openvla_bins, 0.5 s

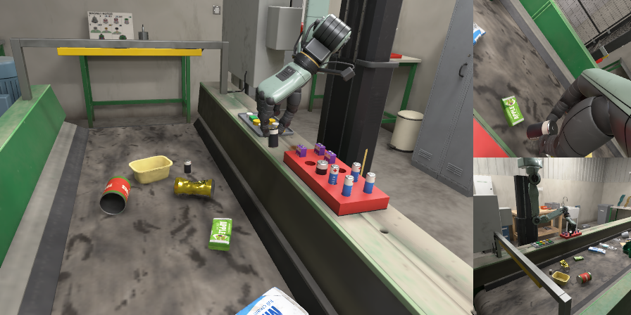R 92 -71 868, -13 80 58, -88 17 -43, 9, tips 20 36 148, 21 75 150, 8 54 76, -13 51 67. Base. Camera 590, 5 -91 -41

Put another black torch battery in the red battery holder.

170 123 99 127 71 107 0 128 128 128 128 128 128 128 128 128 128 128 128 128 128 128
